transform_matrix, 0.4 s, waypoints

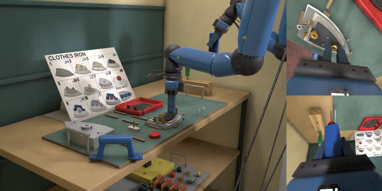R 463 -280 289, 50 8 -86, -17 99 0, 46. L 442 124 57, 0 0 -100, 41 -91 0, 20. Base. Camera -165 1154 427, 57 -78 -26, -81 -59 1
right matrix: -0.852 -0.170 0.495 0.463 -0.148 0.985 0.085 -0.280 -0.503 -0.001 -0.865 0.289; gripper: 0.046
left matrix: 0.911 0.413 0.004 0.442 0.413 -0.911 0.000 0.124 0.004 0.002 -1.000 0.057; gripper: 0.020
base: 0.000 0.000 0.000

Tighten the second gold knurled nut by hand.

right matrix: -0.852 -0.171 0.496 0.462 -0.148 0.985 0.084 -0.279 -0.503 -0.002 -0.864 0.290; gripper: 0.036
left matrix: 1.000 0.017 -0.001 0.442 0.017 -1.000 0.004 0.124 -0.001 -0.004 -1.000 0.057; gripper: 0.000
